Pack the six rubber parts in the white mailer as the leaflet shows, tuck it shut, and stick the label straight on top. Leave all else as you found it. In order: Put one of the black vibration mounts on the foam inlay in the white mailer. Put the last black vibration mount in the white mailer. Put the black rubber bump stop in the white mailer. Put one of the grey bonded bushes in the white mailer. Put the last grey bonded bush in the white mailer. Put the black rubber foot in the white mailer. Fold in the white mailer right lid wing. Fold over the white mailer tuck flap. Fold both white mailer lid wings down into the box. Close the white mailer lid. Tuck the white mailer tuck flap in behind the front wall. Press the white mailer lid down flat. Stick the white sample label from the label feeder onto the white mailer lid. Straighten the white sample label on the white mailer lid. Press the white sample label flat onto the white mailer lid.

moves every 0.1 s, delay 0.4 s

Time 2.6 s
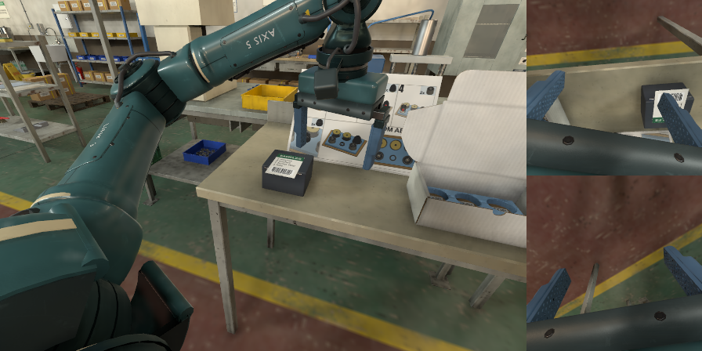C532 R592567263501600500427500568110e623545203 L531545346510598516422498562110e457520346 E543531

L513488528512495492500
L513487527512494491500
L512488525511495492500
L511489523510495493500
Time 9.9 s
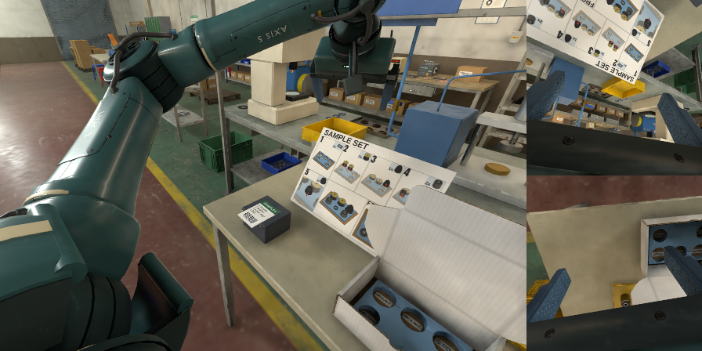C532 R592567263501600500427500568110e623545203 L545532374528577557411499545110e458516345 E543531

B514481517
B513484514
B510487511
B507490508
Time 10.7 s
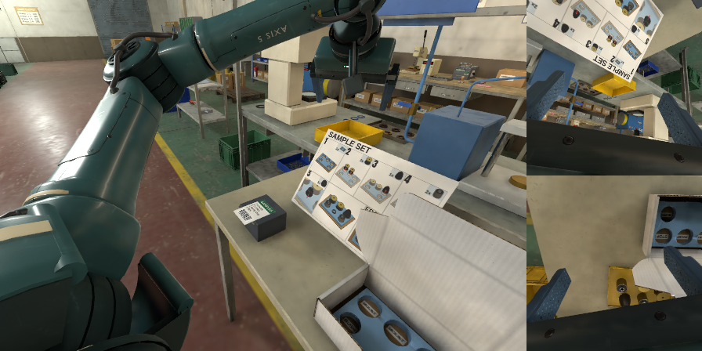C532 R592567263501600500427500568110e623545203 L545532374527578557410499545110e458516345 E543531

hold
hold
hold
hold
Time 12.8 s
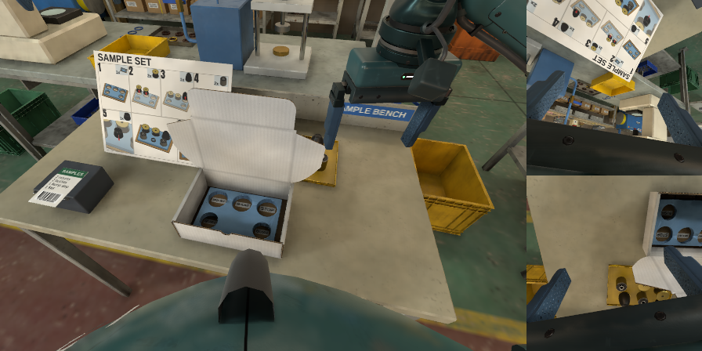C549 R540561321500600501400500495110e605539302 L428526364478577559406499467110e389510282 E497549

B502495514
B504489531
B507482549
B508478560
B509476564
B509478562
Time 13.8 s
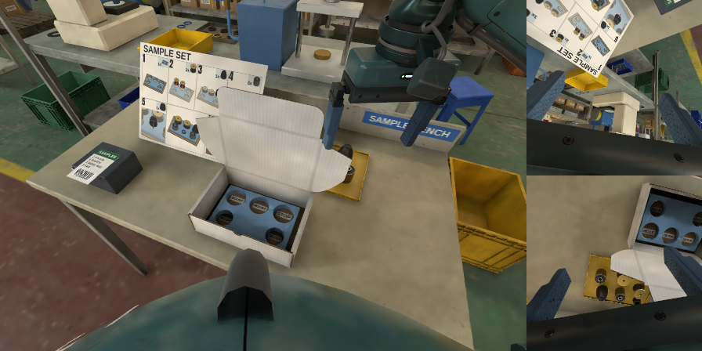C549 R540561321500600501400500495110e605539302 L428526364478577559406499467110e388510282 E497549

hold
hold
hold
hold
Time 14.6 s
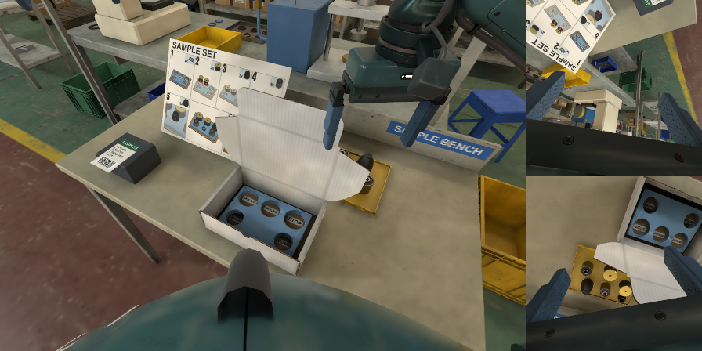C549 R540561321500600501400500495110e605539302 L428526364478577559406499467110e389510282 E497549

E447500
E442500
E457500
hold
hold
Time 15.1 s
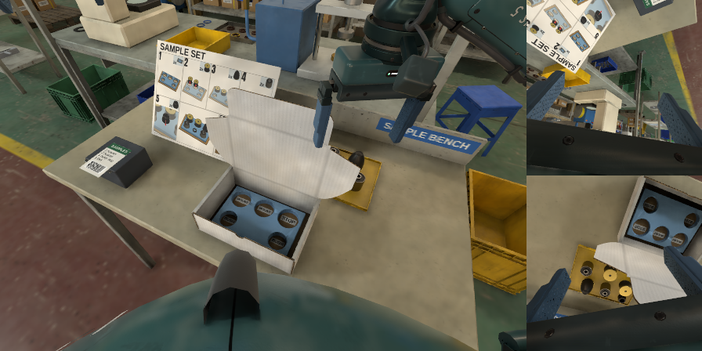C549 R531561325500600501401500485110e597539312 L415526356473577557409499458110e384510271 E491549

hold
hold
hold
hold
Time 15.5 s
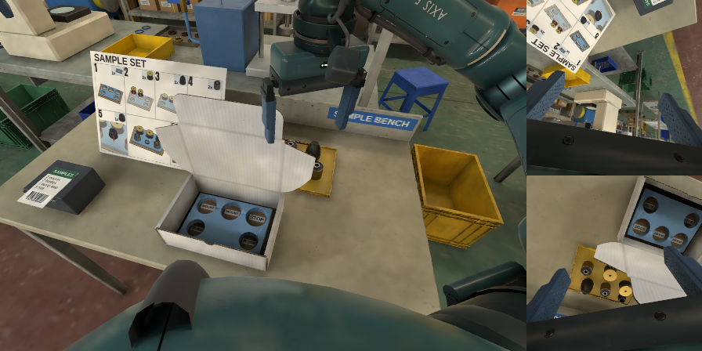C549 R518561328500600501404500471110e585539325 L398526342464577552417499445110e380510253 E483549

R508503502502499501500e512496495
R517506505503497501496e524493488
R526509509505496502500e535491481
R532512511506495503493e541492474
R537515512507495503500
R540517513507494503497
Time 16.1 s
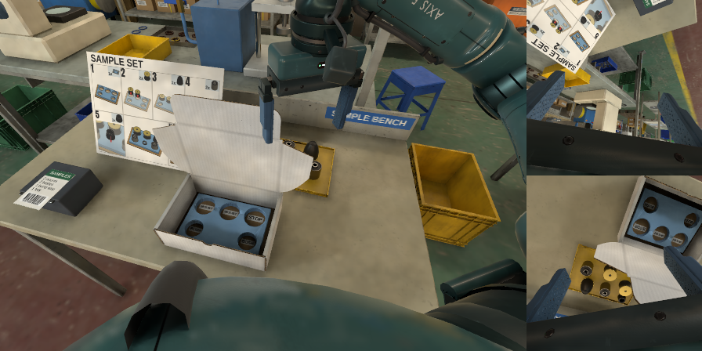C549 R519562329500600503405500469110e589537323 L397526342464578552417499445110e380510253 E483549

R536518515508494503500
R530519518508494503495
R518523524507493503500
R508528530506493503495
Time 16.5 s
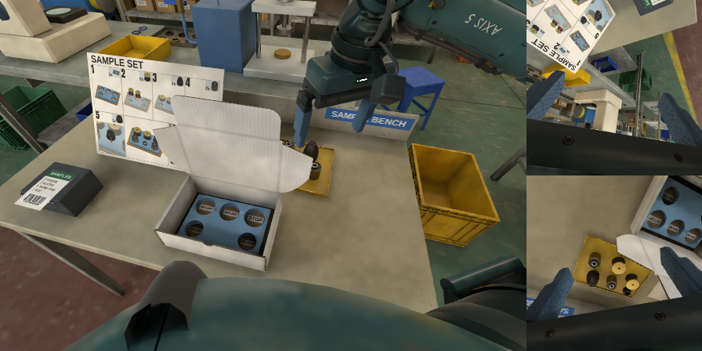C549 R535569334494599512408500461100e607538311 L397526342464577552417499445110e380510253 E483549

R501531534506494503500
R497530534506494503495
R494529533506494503500
R491528532506494503494
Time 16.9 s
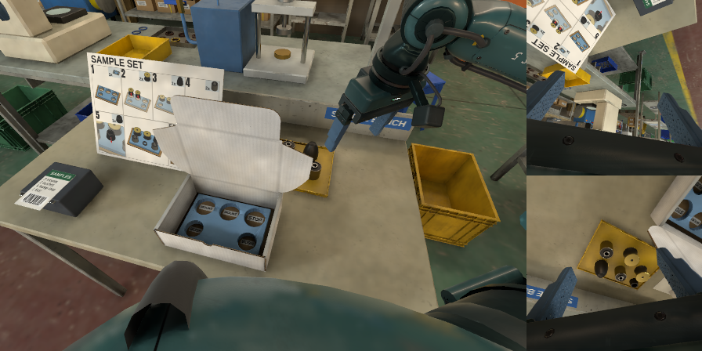C549 R544577342489597521411500453091e616541301 L397526342464577552417499445110e380510253 E483549

R484527530505495503500
R477526526503496503496e482510519
R473525523502498502500
R473522521503498502500
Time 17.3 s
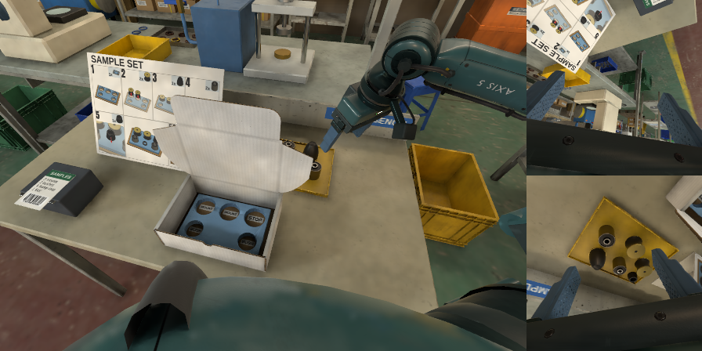C549 R543590356483595527416500446080e614545302 L397526342464577552417499445110e380510253 E483549

R477519516
R484514511501499501500
R491507506
R496502502501500500503
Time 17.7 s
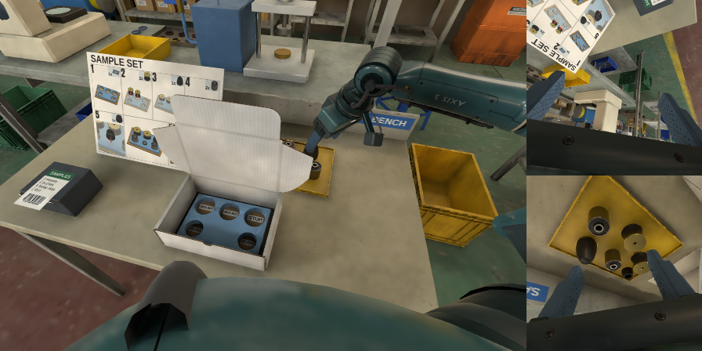C549 R533601368478592531419500441074e607549310 L397526342464577552417499445110e380510253 E483549

hold
R499500499500500500496
hold
R500500500
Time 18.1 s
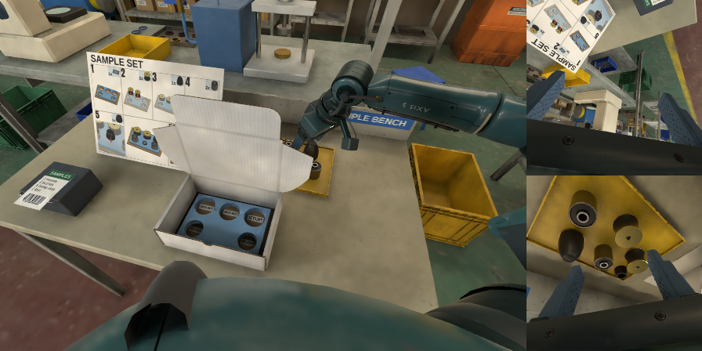C549 R528605371477592532420500440076e603551313 L397526342464577552417499445110e380510253 E483549

hold
hold
R497504501
R494509501500500500503
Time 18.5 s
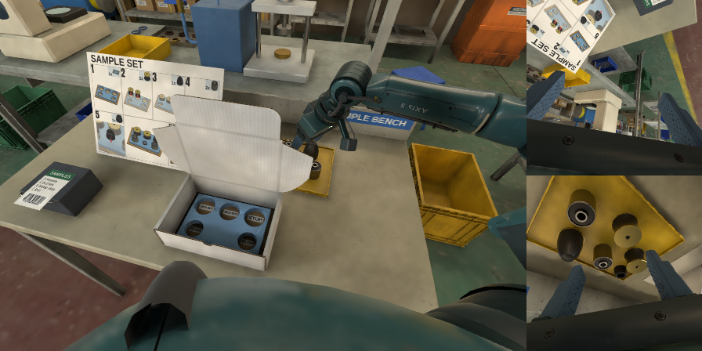C549 R528605371477592532420500440072e603552313 L397526342464577552417499445110e380510253 E483549

R491514502
R489516503500500501494
R487519504
R487521504
R487521504
R488521504
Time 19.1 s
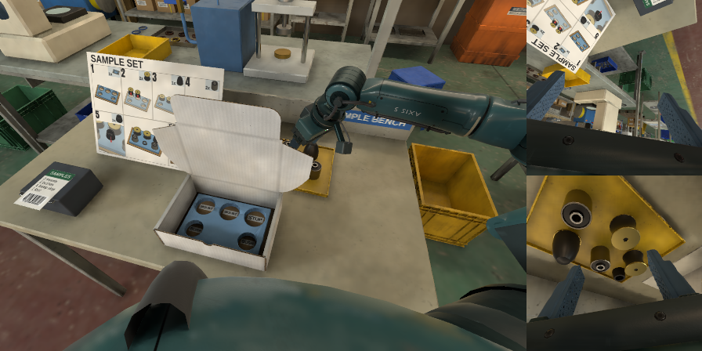C549 R524610372476592532420500440069e600554315 L397526342464577552417499445110e380510253 E483549

R491521504
R494522505500500500503
R495521505
R496519504500500500495
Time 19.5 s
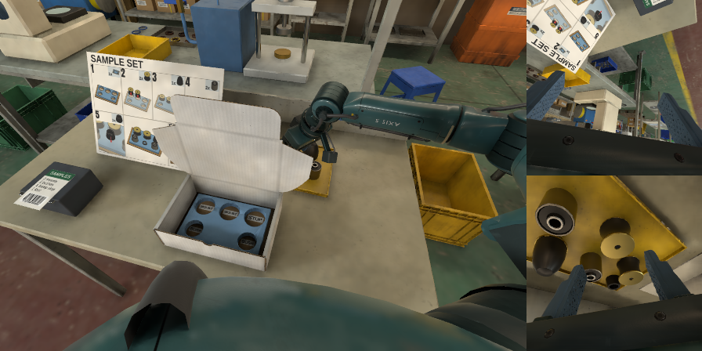C549 R520618374476592531420500440069e594558317 L397526342464577552417499445110e380510253 E483549

R496515504
R498512503
hold
R500502500
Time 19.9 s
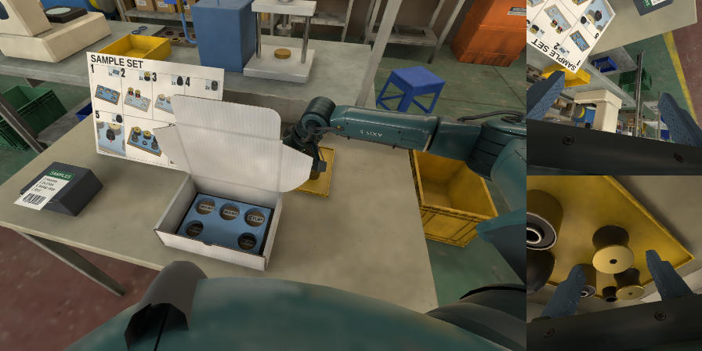C549 R517627376476592531420500440071e590562318 L397526342464577552417499445110e380510253 E483549

hold
hold
R500499500500500500473
hold
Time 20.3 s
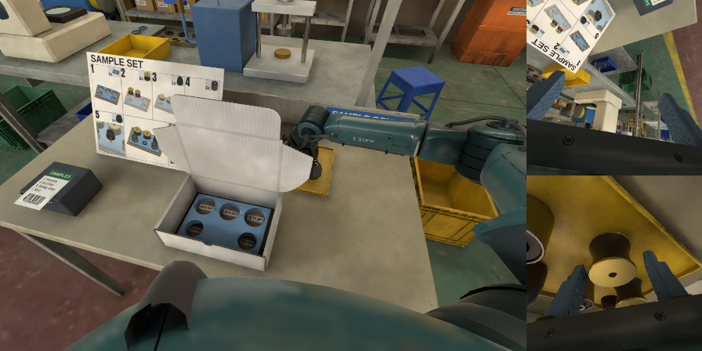C549 R516631377476592531420500440066e589564319 L397526342464577552417499445110e380510253 E483549

hold
hold
hold
hold
hold
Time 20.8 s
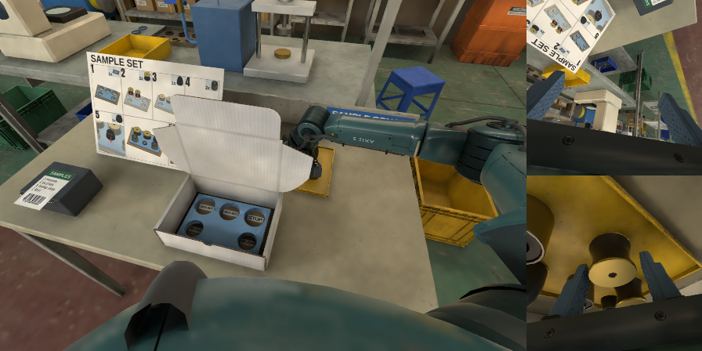C549 R516631377476592531420500440050e589564318 L397526342464577552417499445110e380510253 E483549

hold
R500493501
R501485502
R502476503501500500500
R504471502
R509468499501501500500
R514470495500502500500
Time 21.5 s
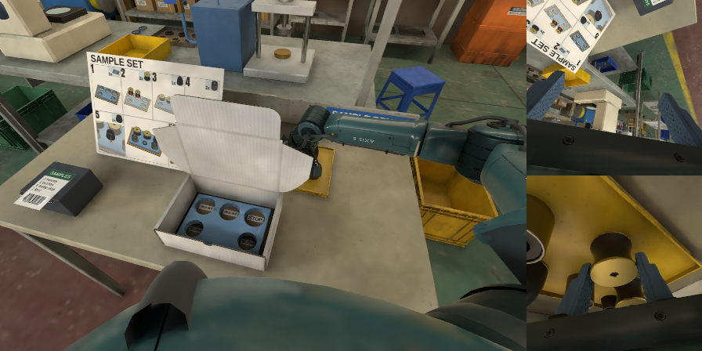C549 R516628377476592531420500440049e590562319 L397526342464578552417499445110e380510253 E483549

R521473491500503500500
R527476489500504500500
R529478488500505500500
R529479487499505500500
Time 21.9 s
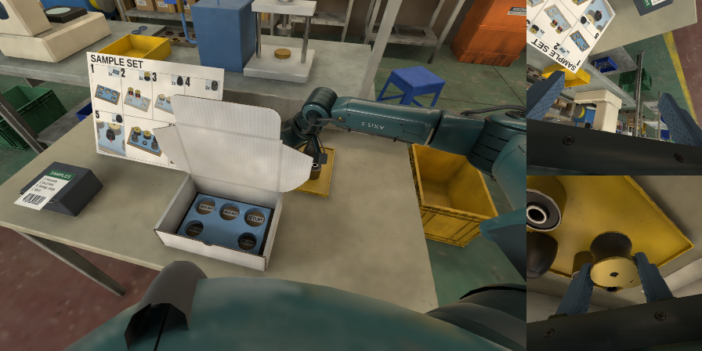C549 R519617377476591533420500441049e594557318 L397526342464578552417499445110e380510253 E483549

R527480483499507500500
R525481479500509500500
R522484474500511500500
R520486472500512500500
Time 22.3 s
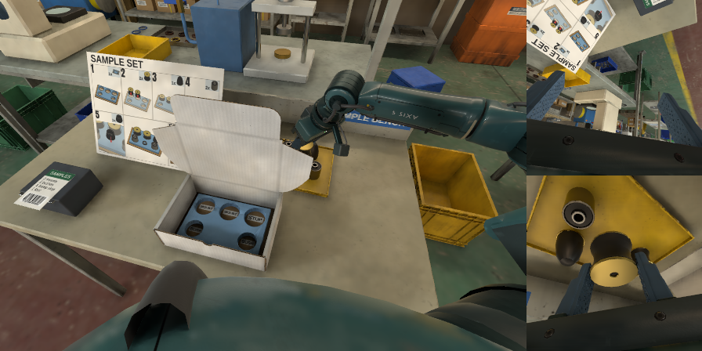C549 R530607372478591534416500446049e605552311 L397526342464577552417499445110e380510253 E483549

R519488470500513499500
R517489469499513500500
R510491467499513500500
R503493466500513500500
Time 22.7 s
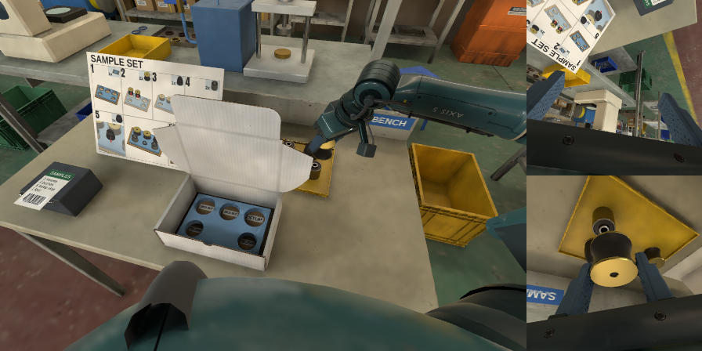C549 R540600362483591537409500458049e614547303 L397526342464577552417499445110e380510253 E483549

R494496465500512500500
R487499465499511500500
R482501468499511500500
R479503473500510500500e480508524
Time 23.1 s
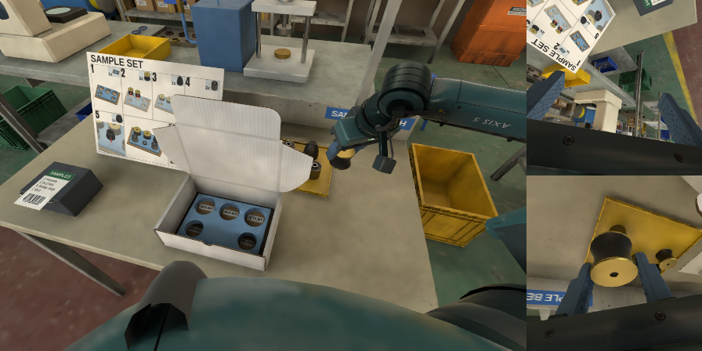C549 R546595349491592539403500476049e619544296 L397526342464577552417499445110e380510253 E483549

R473506480500509500500
R468507486500508500500
R465508489500508500500
R464508491500508500500
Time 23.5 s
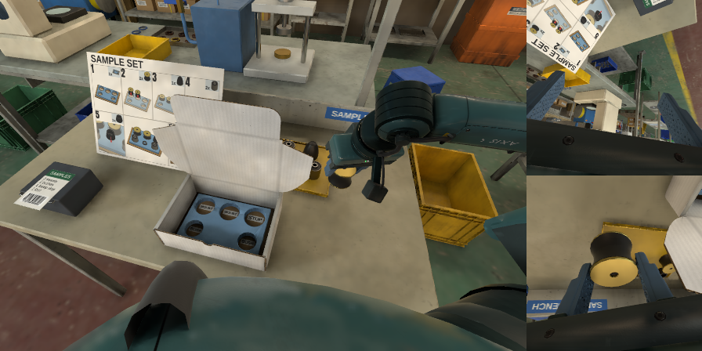C549 R540595335497592540400500493049e614547302 L397526342464577552417499444110e380510253 E483549

R464508492500508500500
R464509494499507501500e455508523
R463510498500506501500e456497522
R463509502500505500500e456491520
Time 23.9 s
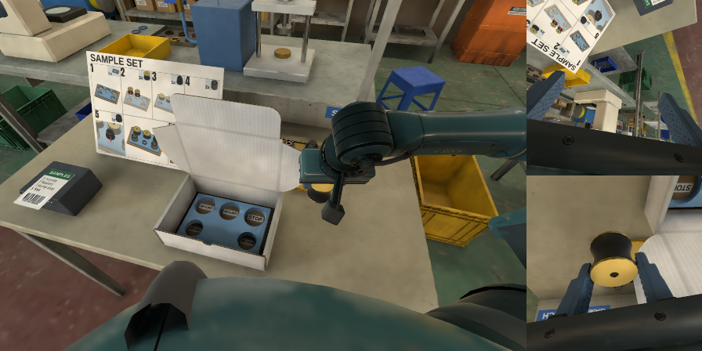C549 R527598329502591540400500505049e597554317 L397525342464577552417499445110e380510253 E483549

R463509505500505500500e457492516
R463509507500505501500e460491512
R465510508500505501500
R466511509500504500500
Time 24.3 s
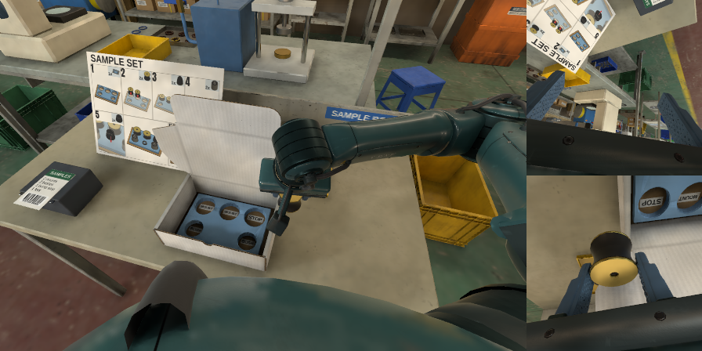C549 R509602327507592540401500516049e578554326 L397526342464578552417499444110e380510253 E483549

R468516510500503500500
R471519512
R476520513500501501500
R479520513500500501500
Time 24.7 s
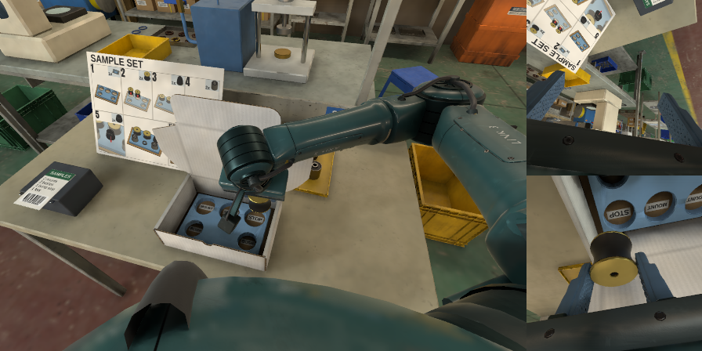C549 R494607331510592539403501523049e561554330 L397526342464577552417499444110e380510253 E483549

R484517511
R488513508
R493507504
hold
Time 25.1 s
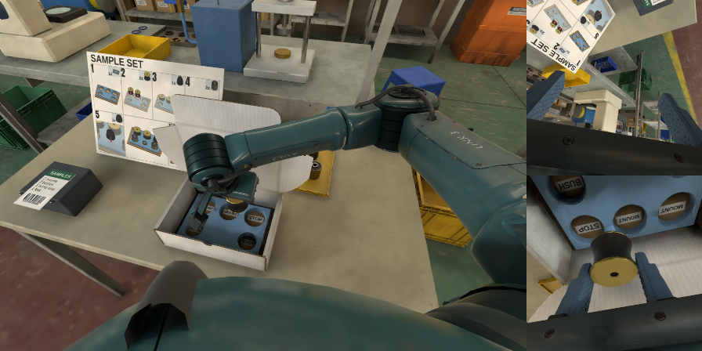C549 R483615336510592539403500525049e551558329 L397526342464577552417499444110e380510253 E483549

hold
hold
hold
R500501500
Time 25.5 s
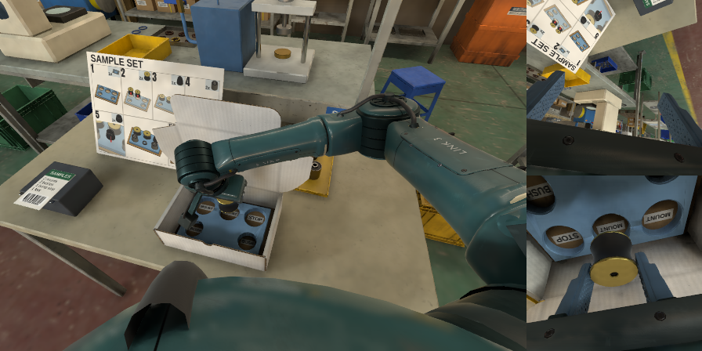C549 R480619338510592539403500525049e548559329 L397526342464577552417499445110e380510253 E483549

R500503500
R500505501
R500505501
R500505501
R499505501
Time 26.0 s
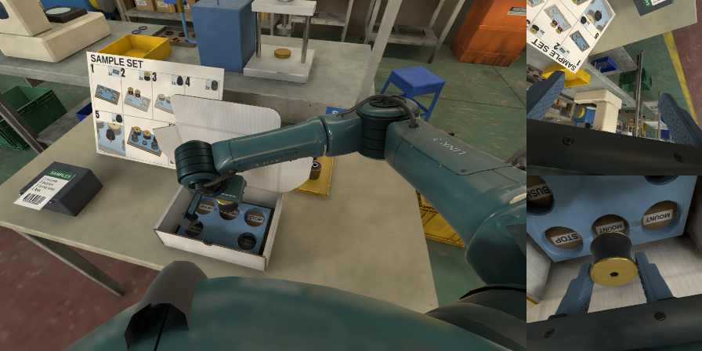C549 R480620338510592539403500525049e548559329 L397526342464577552417499445110e380510253 E483549

R499506501
R500506501
R500505501
R500505500
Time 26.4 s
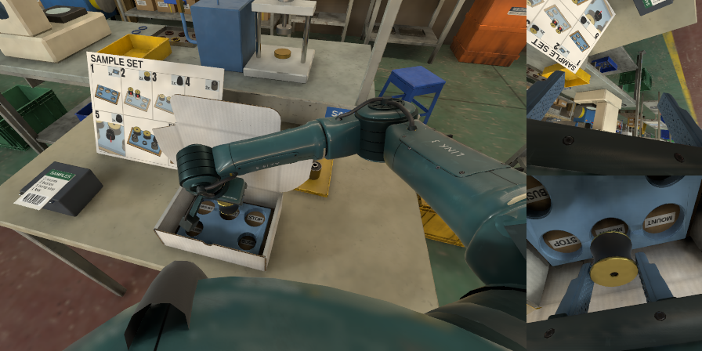C549 R480622339510592539403500525049e548560328 L397526342464577552417499445110e380510253 E483549

R500505500
R501505500
R501505500
R500506500
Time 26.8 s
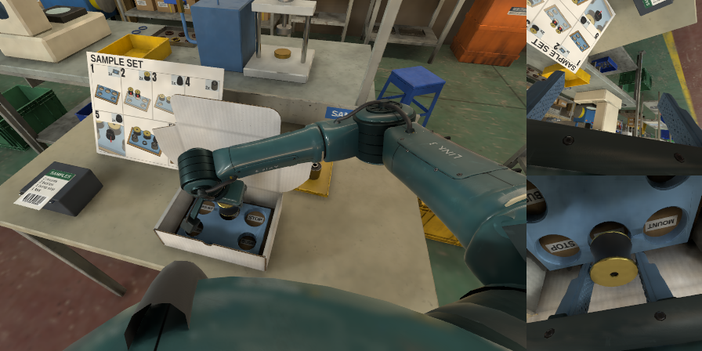C549 R480624339510592539403500525049e548561328 L397526342464577552417499445110e380510253 E483549

R500506500
R500505500
R500499500
R500497501
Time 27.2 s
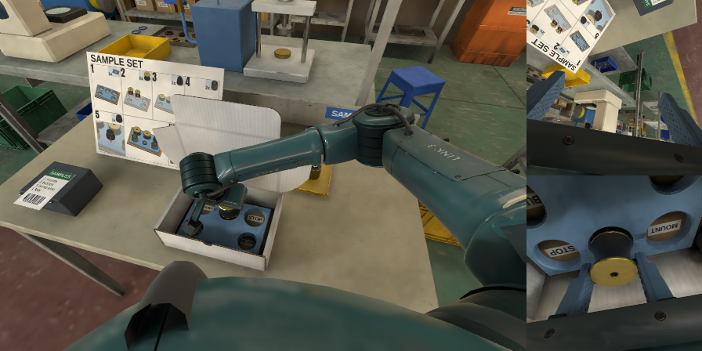C549 R480627339510592539403500525049e548562328 L397526342464577552417499445110e380510253 E483549

hold
hold
hold
hold
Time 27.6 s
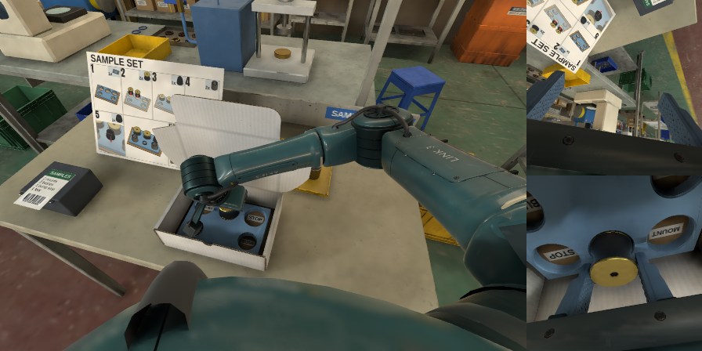C549 R480627339510592539403500525049e548562328 L397526342464578552417499445110e380510253 E483549

R500500500
R500502500
R500503500
R500504500
R499502500
R500502500
R500503500
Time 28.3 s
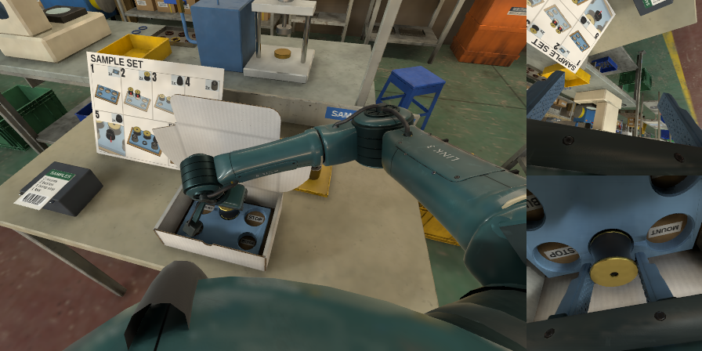C549 R480628339510592539403500525049e548563328 L397526342464577552417499445110e380510253 E483549

R500504500
R500504499
R500504499
R500504500
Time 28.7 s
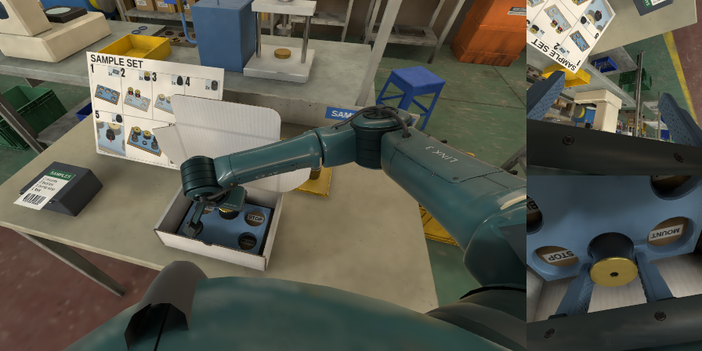C549 R480629339510592539403500525049e548563327 L397526342464577552417499445110e380510253 E483549

R500503500
R500504500
hold
hold
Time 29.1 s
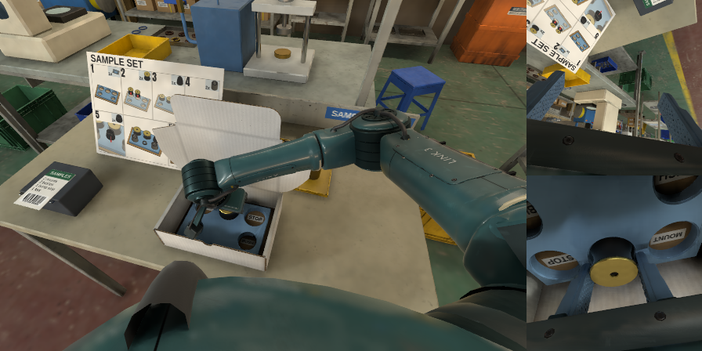C549 R480630339510592539403500525049e547564327 L397526342464577552417499445110e380510253 E483549

R500500500500500500514
R500500500500500500508
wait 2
R500497500
R499491499
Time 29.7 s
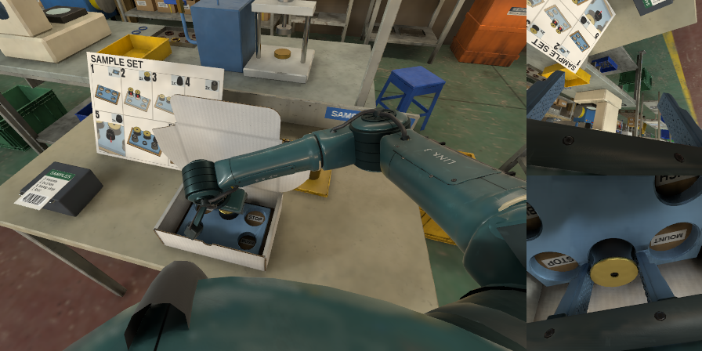C549 R480630339510592539403500524059e547564327 L397526342464578552417499445110e380510253 E483549

R500483497
R503474495
R509468493500501500505
R517467490
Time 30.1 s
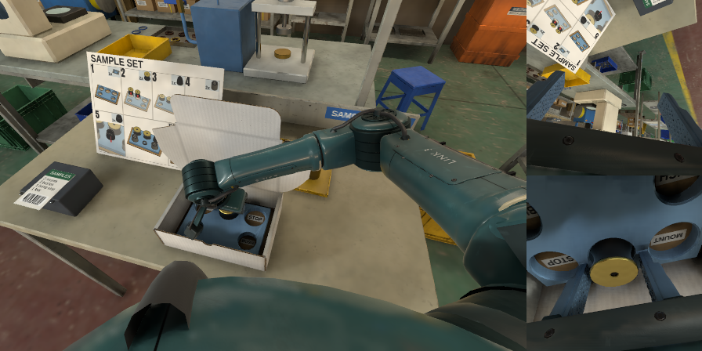C549 R480630339510592539403500525057e547563327 L397526342464577552417499445110e380510253 E483549

R525470488
R530473488500500499500
R533477488499499499500
R536481488500497499500
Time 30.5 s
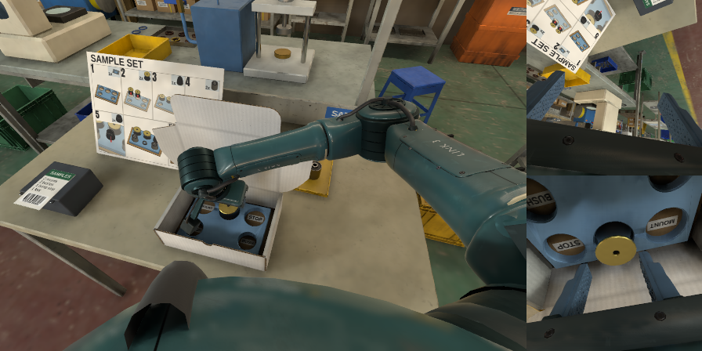C549 R483617336510592539403500525062e551558329 L397526342464577552417499445110e380510253 E483549

R539486489500495499503
R541489489500494499500
R542490491500494499500
R542490494500494499500
